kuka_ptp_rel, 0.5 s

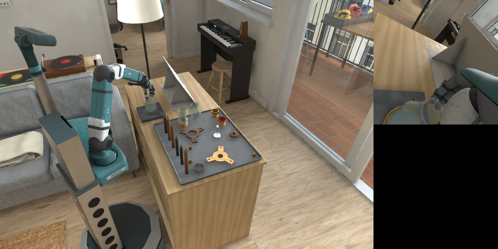R joints -28 21 104 18 0, 564 289 144, 0 0 -100, 88 47 0, 40, tips 15 14 125, 21 69 126, 4 68 126. Torso joints 537. Base. Camera -251 -1056 1094, 51 60 -62, 74 -67 -4

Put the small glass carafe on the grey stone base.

PTP_REL {A1 0.23, A2 1.82, A3 -0.70, A4 -1.11, A5 -0.19}
GRIP(25.0)
